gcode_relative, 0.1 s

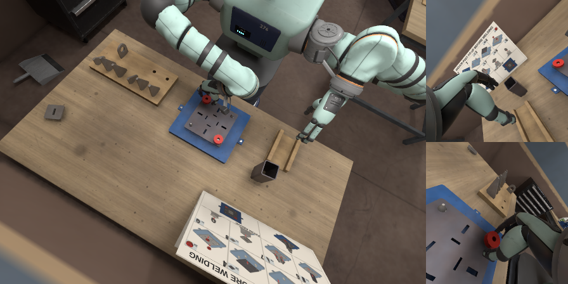R 428 -20 64, 0 0 -100, -12 -99 0, 26, tips 13 13 104, 13 65 105, 5 37 62. L 449 276 242, 0 0 -100, -99 -13 0, 68, tips 13 1 104, 17 -79 105, 3 -80 105. Base. Camera 771 111 690, -32 -5 -95, -49 87 12

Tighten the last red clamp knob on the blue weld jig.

T1 G91 G1 X0.0 Y0.0 Z0.0 A0.0 B0.0 C0.0 S18.7
T2 G91 G1 X0.0 Y0.0 Z0.0 A0.0 B0.0 C0.0 S67.8
